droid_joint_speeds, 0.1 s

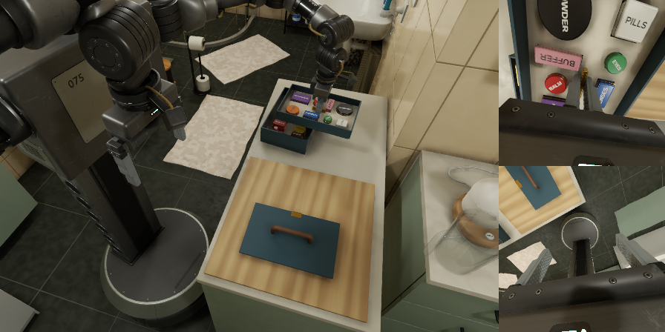R joints 131 19 -85 121 -84 43 -165, 372 -108 460, 0 0 -100, 0 -100 0, 110. L joints 94 68 -111 89 -73 2 -62, 461 554 125, 0 0 -100, 13 -99 0, 8. Torso joints 772. Camera 692 -347 868, -32 56 -77, 86 51 0

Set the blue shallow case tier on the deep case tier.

[0.00, 0.00, -0.01, -0.01, 0.00, 0.00, -0.01, 0.00, -0.06, 0.14, 0.10, 0.22, -0.04, -0.10, 0.81, 1.00, 0.000]
